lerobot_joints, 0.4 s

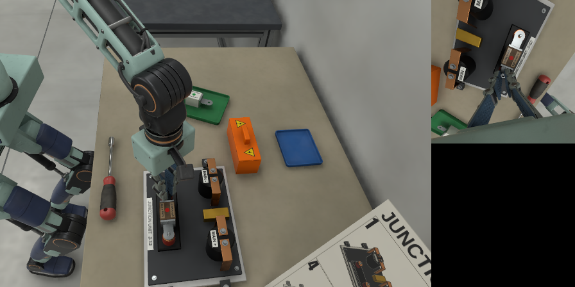R joints 11 34 -24 88 15 61 6, 506 -257 70, 0 0 -100, -70 -71 0, 9. Torso joints 296. Camera 555 -620 674, 7 63 -77, 100 0 9
{"j1.pos": 11.4, "j2.pos": 34.2, "j3.pos": -24.0, "j4.pos": 88.0, "j5.pos": 14.9, "j6.pos": 60.9, "j7.pos": 5.5, "grip.pos": 7, "t1.pos": 296.2}

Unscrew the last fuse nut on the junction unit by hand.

{"j1.pos": 19.4, "j2.pos": 32.5, "j3.pos": -12.5, "j4.pos": 88.2, "j5.pos": 7.9, "j6.pos": 60.1, "j7.pos": -38.7, "grip.pos": 0, "t1.pos": 296.3}
